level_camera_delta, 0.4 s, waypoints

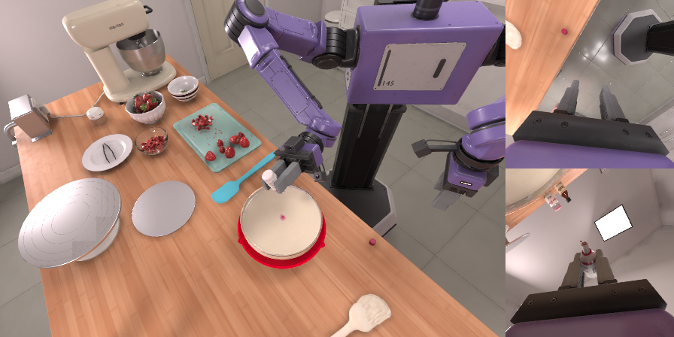R -1 459 324, -62 -6 -78, 74 -39 -55, 25. L 365 527 316, 0 100 0, 48 0 88, 40. Camera 1593, -8 78 62, 100 10 0

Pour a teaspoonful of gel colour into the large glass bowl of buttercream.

R506498498507502520493 L500500500499498501500
